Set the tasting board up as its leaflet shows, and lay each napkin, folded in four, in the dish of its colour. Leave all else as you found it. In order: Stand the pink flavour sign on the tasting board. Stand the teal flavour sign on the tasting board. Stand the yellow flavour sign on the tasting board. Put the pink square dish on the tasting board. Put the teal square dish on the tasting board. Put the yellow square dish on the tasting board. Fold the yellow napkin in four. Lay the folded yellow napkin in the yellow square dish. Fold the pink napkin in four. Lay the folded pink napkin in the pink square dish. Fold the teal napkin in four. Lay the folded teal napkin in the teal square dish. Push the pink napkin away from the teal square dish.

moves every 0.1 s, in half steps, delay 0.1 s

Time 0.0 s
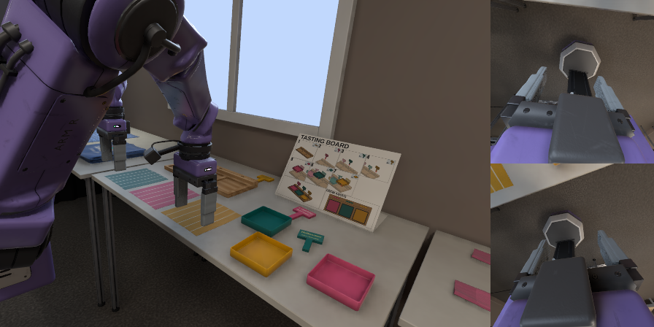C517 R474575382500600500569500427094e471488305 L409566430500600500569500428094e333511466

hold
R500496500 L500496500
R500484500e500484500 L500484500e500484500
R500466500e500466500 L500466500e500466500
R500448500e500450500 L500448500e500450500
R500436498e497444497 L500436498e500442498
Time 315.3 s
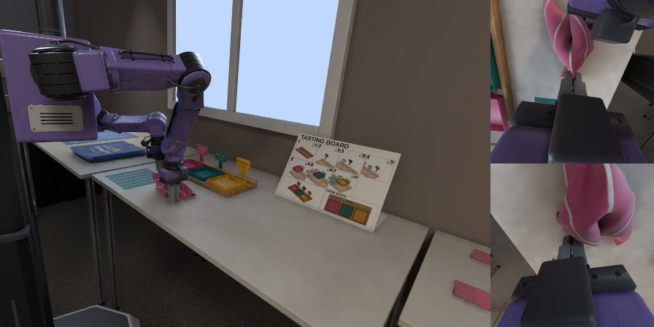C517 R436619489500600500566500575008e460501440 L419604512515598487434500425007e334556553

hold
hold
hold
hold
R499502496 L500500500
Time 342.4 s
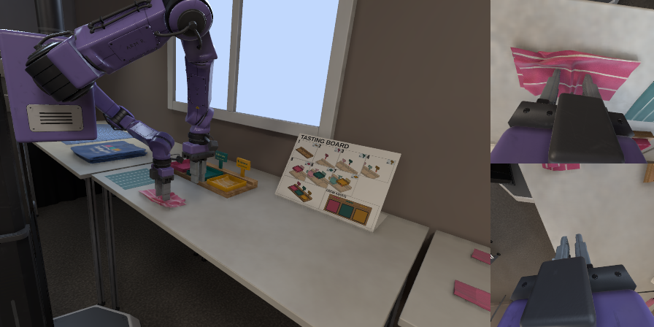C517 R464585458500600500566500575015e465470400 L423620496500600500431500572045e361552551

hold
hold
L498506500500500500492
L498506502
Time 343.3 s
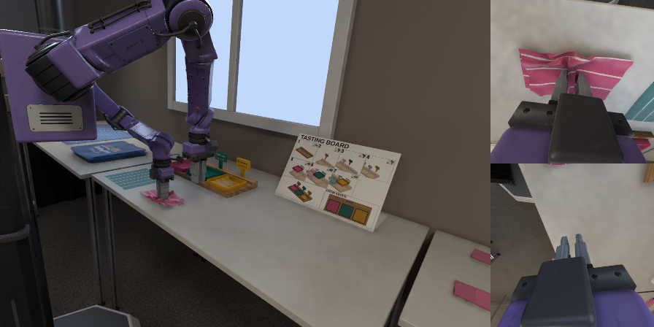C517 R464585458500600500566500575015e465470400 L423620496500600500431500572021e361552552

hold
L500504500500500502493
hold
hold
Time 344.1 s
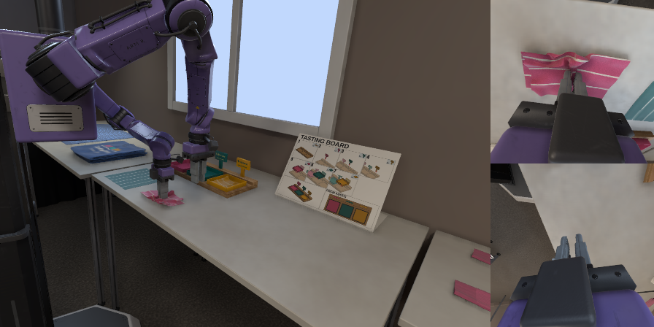C517 R464585458500600500566500575015e465470400 L423620496500600500431500572009e361552551

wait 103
L500502500
hold
hold
hold
hold
hold
hold
hold
hold
hold
hold
hold
hold
hold
hold
hold
hold
hold
hold
hold
hold
hold
hold
hold
hold
hold
hold
hold
hold
hold
hold
hold
hold
hold
hold
hold
hold
hold
hold
hold
hold
hold
hold
hold
hold
hold
hold
hold
hold
L498500500500500500497
L500498500
L500496500500500500504
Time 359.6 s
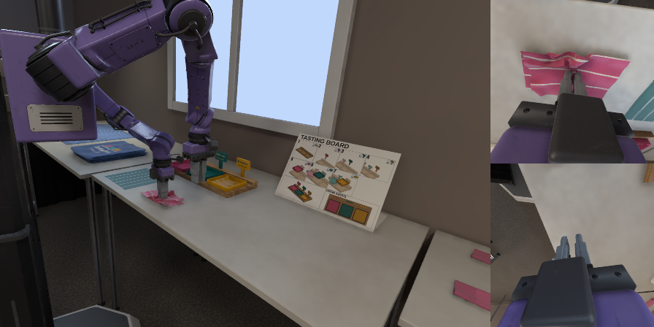C517 R464585458500600500566500575015e465470400 L423620496500600500431500572004e361552551

L500498498
L500496500500500500507
L498496502
L497498505
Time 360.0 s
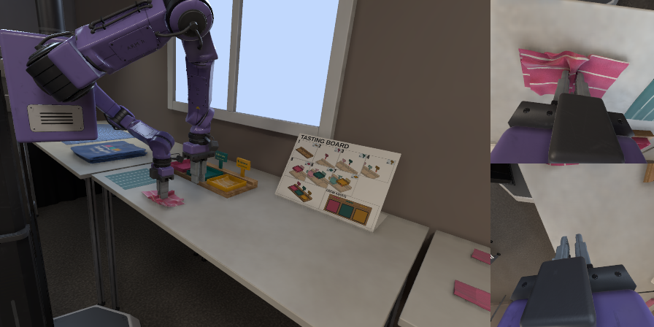C517 R464585458500600500566500575015e465470400 L423619496500600501431499572016e361552552

hold
hold
hold
L500500500500500500505
hold
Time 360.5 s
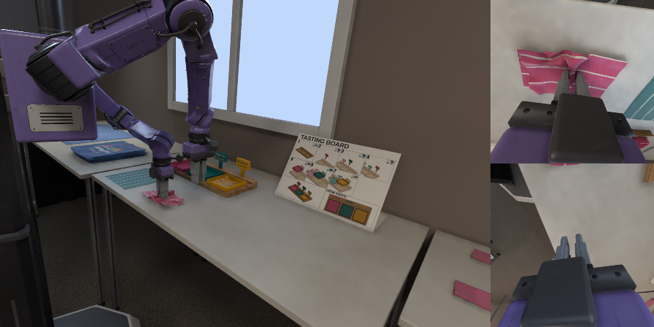C517 R464585458500600500566500575015e465470400 L423619497500600500431500572016e361552552

hold
L498500502500500500497
hold
hold
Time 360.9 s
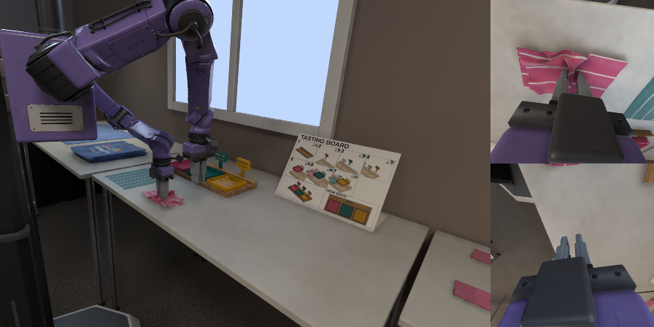C517 R464585458500600500566500575015e465470400 L423619497500600500431500572018e361552552

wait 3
L500502500
L500504500
L500506500
L500506500
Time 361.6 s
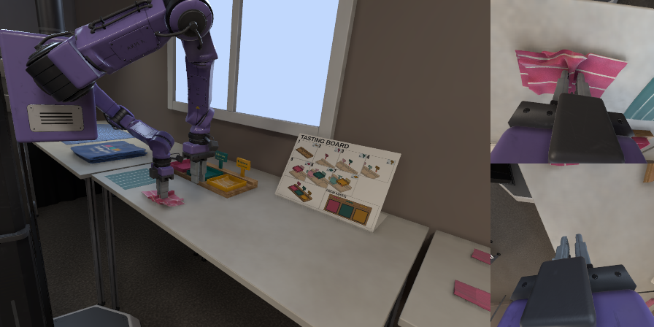C517 R464585458500600500566500575015e465470400 L423619497500600500431500572018e361552552

L498506500
hold
L498506500
L500506500
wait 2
L500506500500498500491
hold
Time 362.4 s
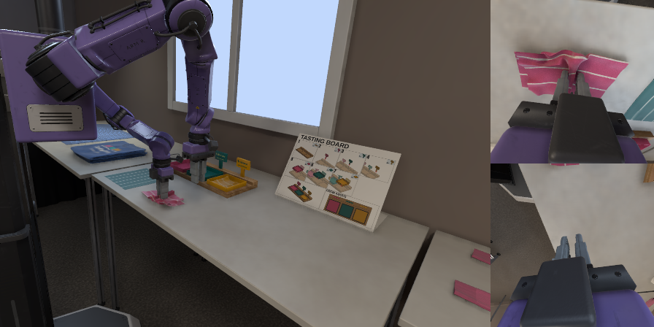C517 R464585458500600500566500575015e465470400 L423620497500600500431500572018e360552552

hold
hold
L498506500500500500495
hold
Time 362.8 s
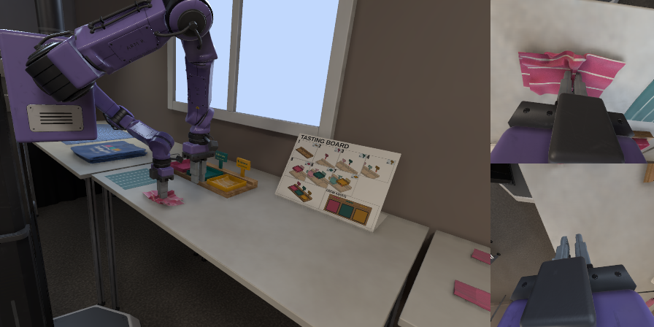C517 R464585458500600500566500575015e465470400 L423620497500600500430500572008e360552552

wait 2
L496502501
L496496501
L498488500
L500480500
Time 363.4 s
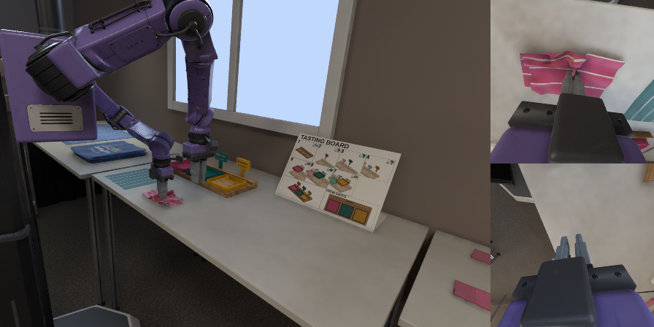C517 R464585458500600500566500575015e465470400 L422620497500600500430500572003e360552552

L500474500
L500470500
L500470500
L500472498
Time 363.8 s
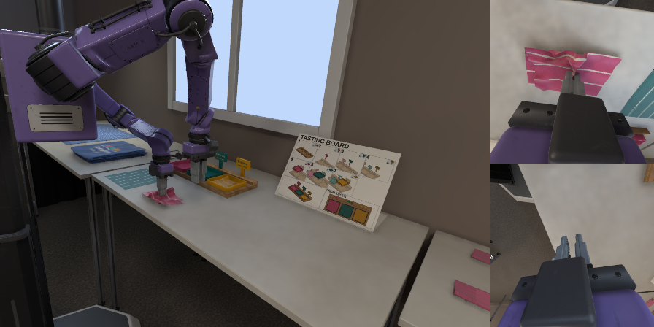C517 R464585458500600500566500575015e465470400 L422616497500600500430500572003e361550553

L502474498
L502474498
L502478500
L502484500
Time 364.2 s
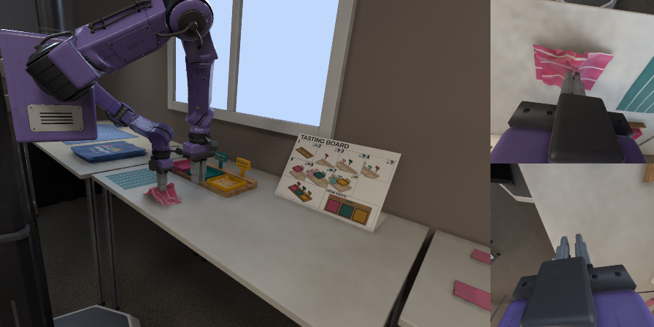C517 R464585458500600500566500575015e465470400 L422611497500600500430500572003e362549554

L502490500
hold
hold
hold
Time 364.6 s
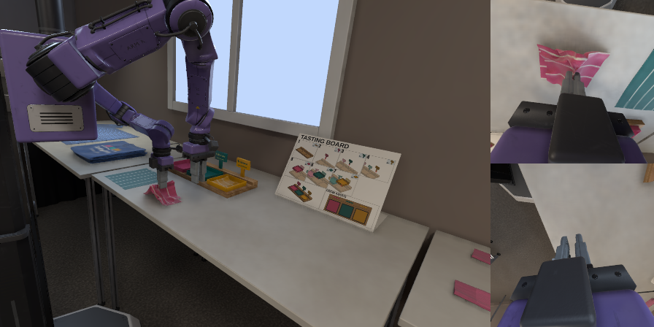C517 R464585458500600500566500575015e465470400 L423609497500600500430500572003e362548555

L500490500
L500480500
L500462500
L500450500500502500500
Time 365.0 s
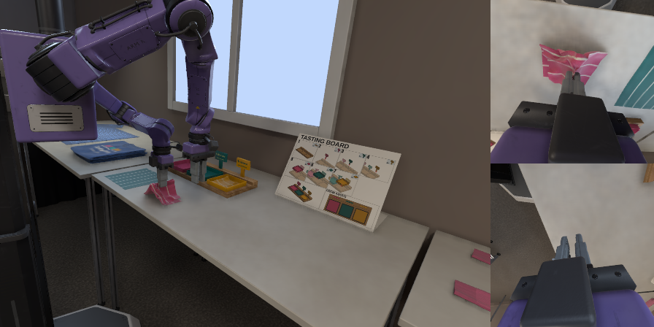C517 R464585458500600500566500575015e465470400 L423607497500600500430500572003e363547555

L499438506502506500500
L499430515502512500500e508468519
L500432527504520499500e501462522
L499438535506528499500
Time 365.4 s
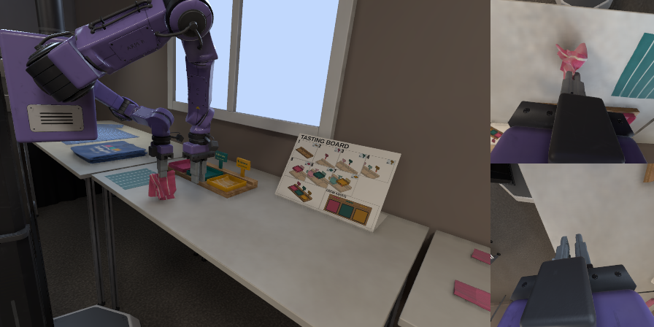C517 R464585458500600500566500575015e465470400 L423596498501600501433500575003e364542558

L499450543507532496500
L499460545507534496500
L498468549507534496500
L498472549508534498500
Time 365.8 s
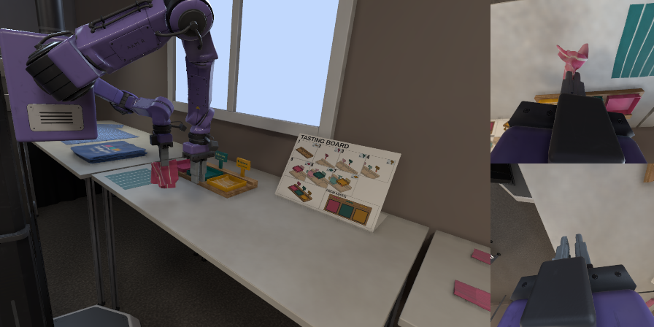C517 R464585458500600500566500575015e466470400 L423588504503600504446498584003e363535562

L498478558510534498500
L501480563510534498500
L500486569512534498500
L499490574512534499500
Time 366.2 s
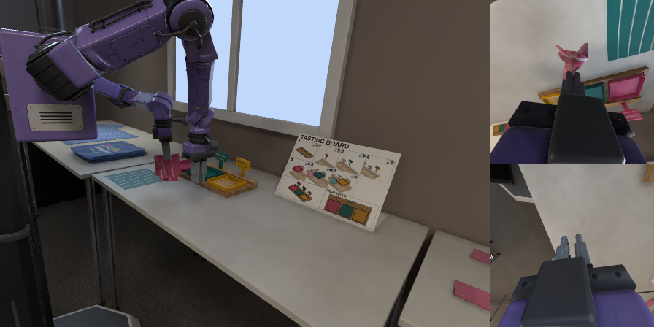C517 R464585458500600500566500575015e466470400 L423584515507599509467494594003e358529567

L502494575512534499500
L504494577512532499500
L506494578512532499500
L505494581514532499500e461482510
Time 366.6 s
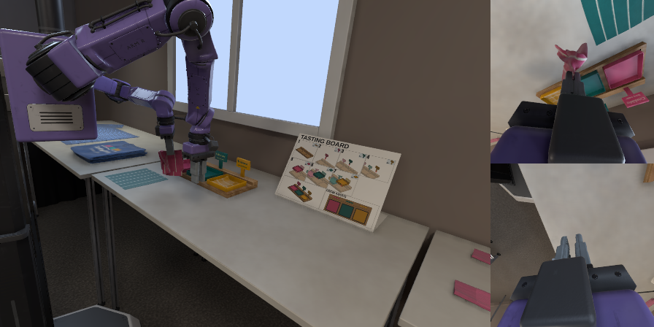C517 R464585458500600500566500575015e466470400 L423583528509599514486487598003e352523570

L503492581512534499500
L503490579512534499500
L503492579512532499500
L505494581512532499500
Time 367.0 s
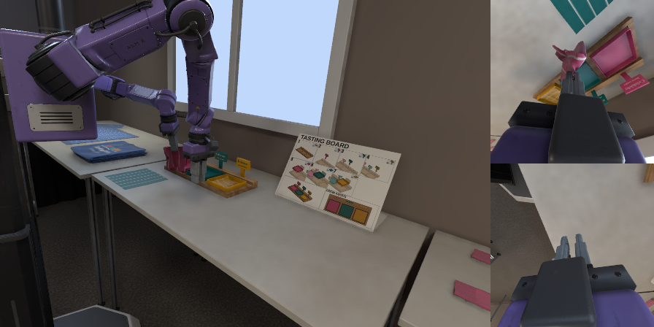C517 R464585458500600500566500575015e466470400 L424581540513597519503481598003e345520572

L504498579512532499500
L504498579512532499500
L504498579514532499500
L506498578514532499500
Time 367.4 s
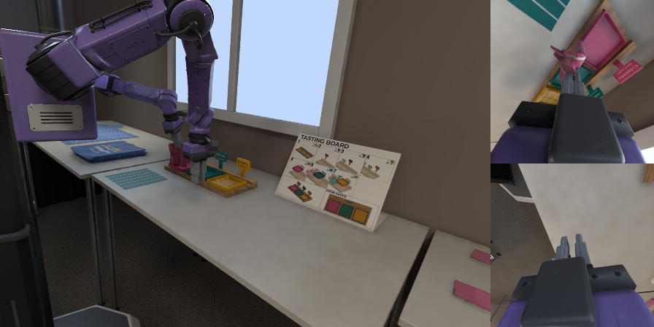C517 R464585458500600500566500575015e466470400 L425581556518596523524473593003e339517573

L510498578514532499500
L515498579514530499500
L521500577514528499500
L523504579514526499500e496504499
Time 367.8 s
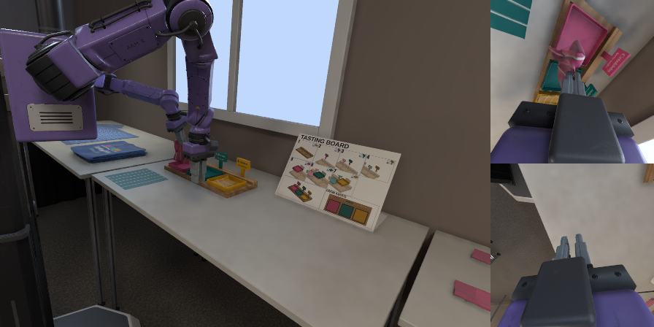C517 R464585458500600500566500575015e466470400 L427581567522594527539466586003e335515573

L523506579514524499500e502508500
L523508577515522501500
L521508571514520499500
L522506563514520499500
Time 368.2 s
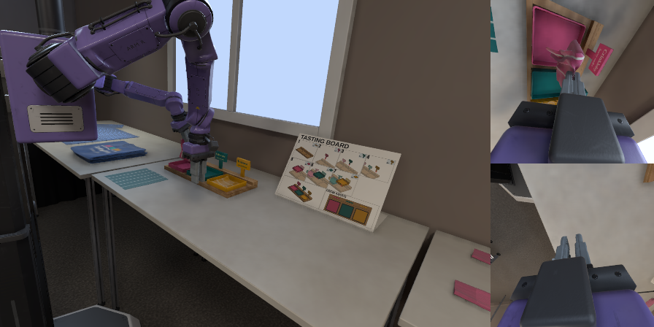C517 R464585459500600500566500575015e465470400 L432582583527591531552459575003e335516573

L516508548512516499500
L511506532508512500500
L506504517
hold
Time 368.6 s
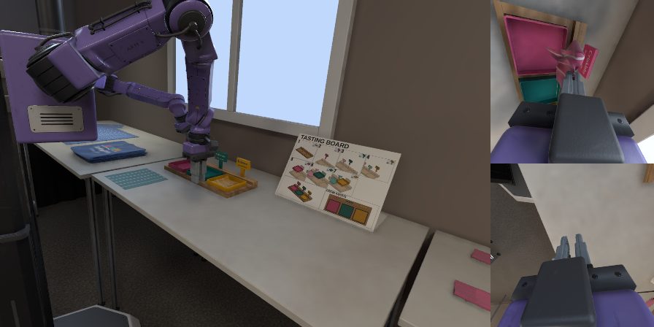C517 R464585459500600500566500575015e465470399 L435583591530589534559455567003e336516573

hold
L500500500
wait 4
L500500502502504500500
L503502503503506497500
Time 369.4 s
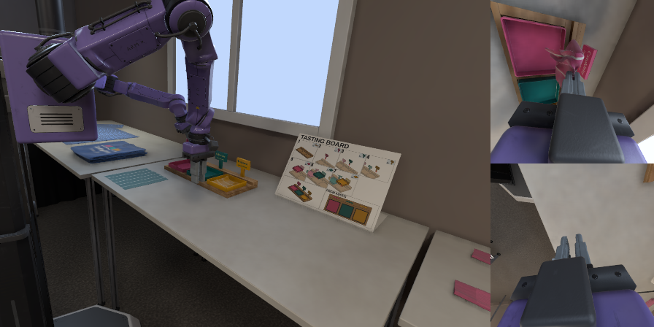C517 R464585459500600500566500575015e465470399 L435583591530589534559454567003e336516573

L506504507503510495500
L509506506505512493500
L510508510507516492500
L510508510509518492500
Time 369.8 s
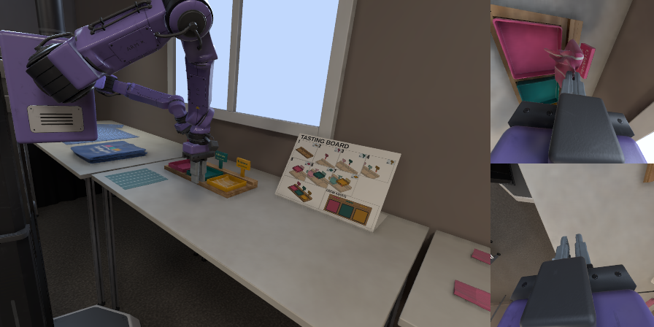C517 R464585458500600500566500575015e465470399 L436584592534587534561451562003e336516573

L511510512509518492500
L511512512507518492500
L511516512507518492500
L510520510507518492500
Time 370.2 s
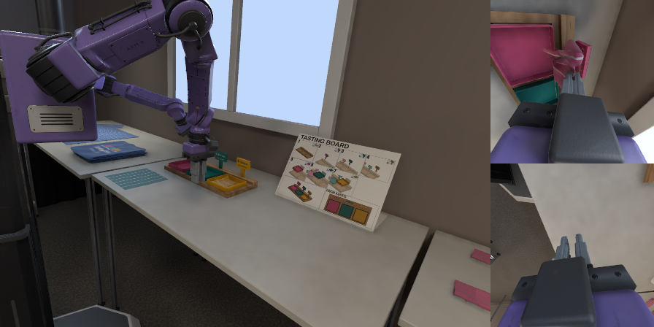C517 R464585458500600500566500575015e465470399 L438586594541584534565447554003e334517573

L508524509507514492500
L506524507505512495500
L505518505503508495500
L505514503
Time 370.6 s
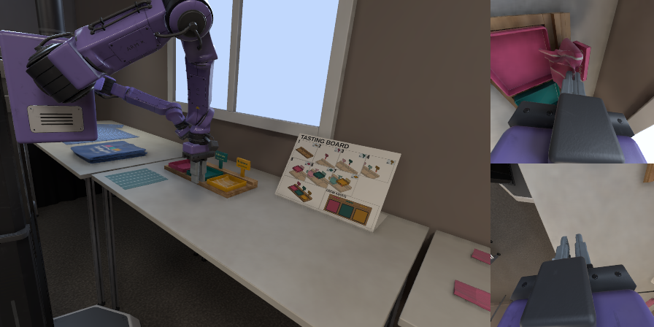C517 R464585459500600500566500575015e465470399 L439590596548581533567442546003e333518573

hold
L500504500
hold
hold
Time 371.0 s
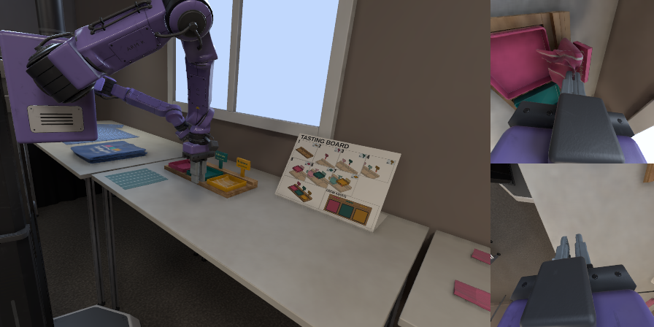C517 R464585459500600500566500575015e465470399 L440591596549581533567441545003e334519573

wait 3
L500502500
L498506498
L497512495498498502500
L494518491499496504500
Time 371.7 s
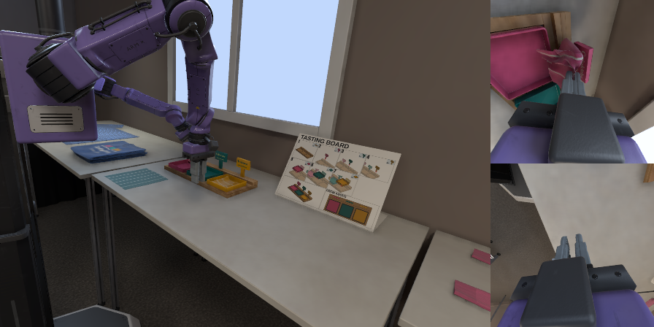C517 R464585458500600500566500575015e465470399 L440592596549581533567441545003e334519573

L489516486497492505500
L482512483495488507500
L479508480493486508500
L479506480493486508500
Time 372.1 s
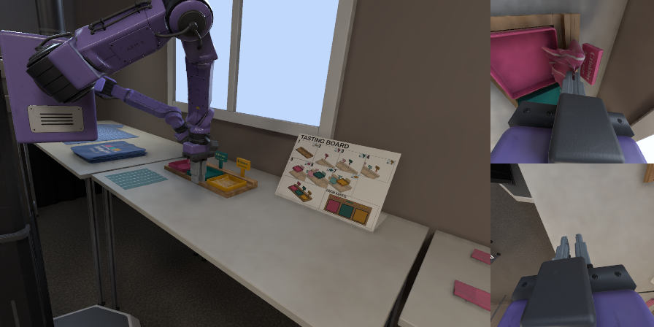C517 R464585459500600500566500575015e465470399 L437594594545583533567444549003e334520573

L481508479493488508500e498506498
L481508479493488508500
L481510477493488508500
L481510477493488508500
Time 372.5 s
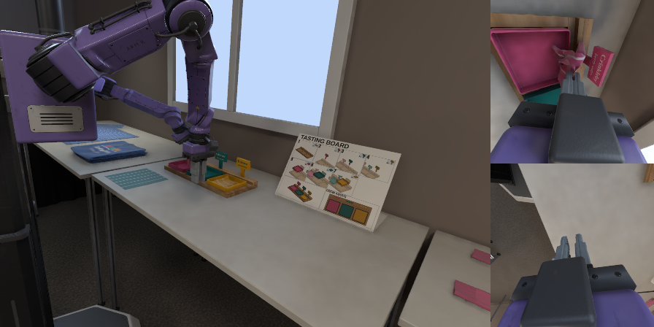C517 R464585458500600500566500575015e465470400 L434596590538586533565449557003e334520572

L481512479493490508500
L481512479493490508500
L481514479493490508500
L481514479493490508500
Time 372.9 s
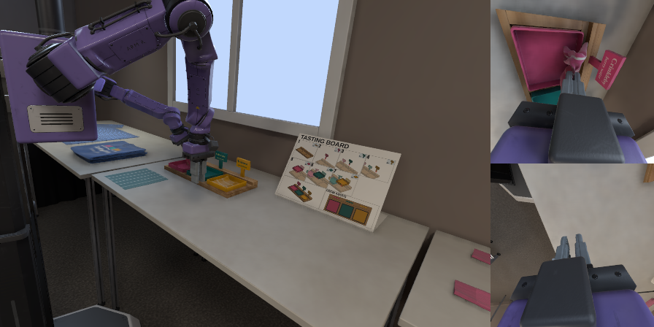C517 R464585458500600500566500575015e465470400 L431598587533589532563454563003e334520572

L484516483493492508500
L486516484493492506500
L491514488
L494510489497496503500
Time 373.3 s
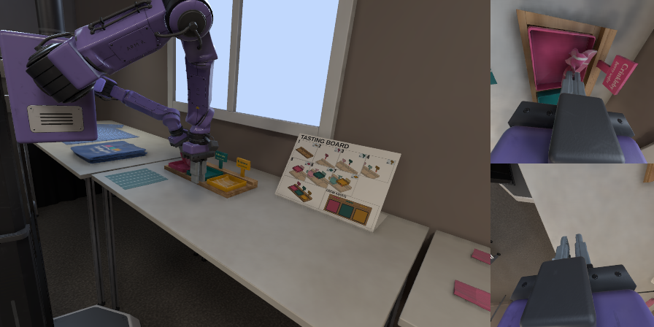C517 R464585458500600500566500575015e465470400 L428600584527591530561459568003e334521572

L496506493
hold
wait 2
L498502498
L495506495498500500500
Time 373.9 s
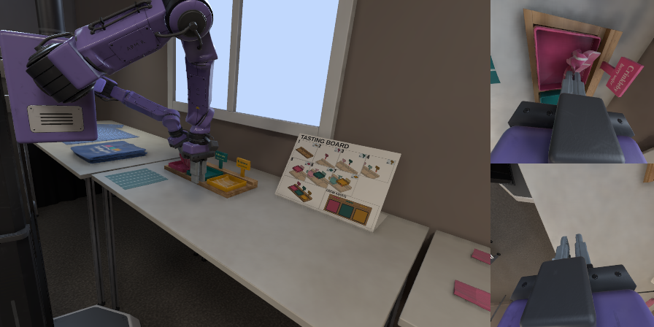C517 R464585458500600500566500575015e465470400 L427602583526592530561460569003e335521572

L492510491497500503500
L492514490495500503500
L491516486495500505500
L491520486495500505500
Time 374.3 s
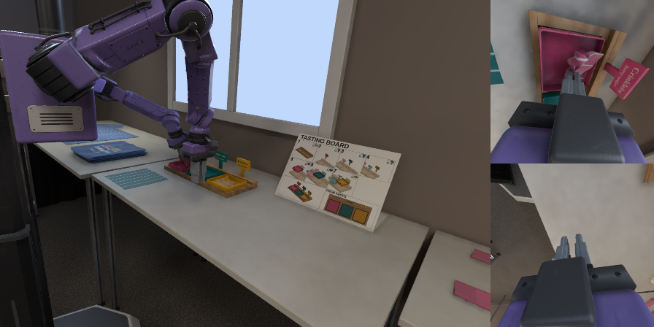C517 R464585458500600500566500575015e465470400 L426603581525593528561463569003e335521572

L488520484495500505500
L489522486493500506500
L489522488493500506500
L492524491493500506500
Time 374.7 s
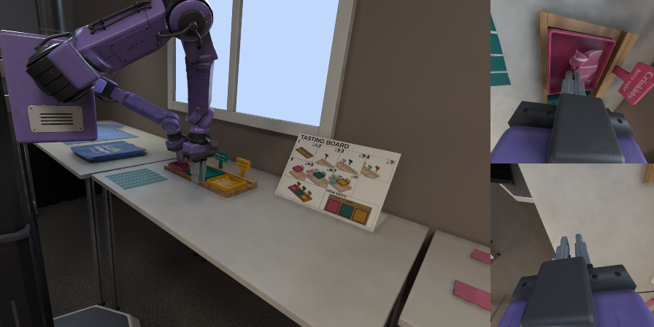C517 R464585458500600500566500575015e465470400 L425606579522594525562466570003e335522572

L492524493495500505500
L494522493495500505500
L497522495
L497522497
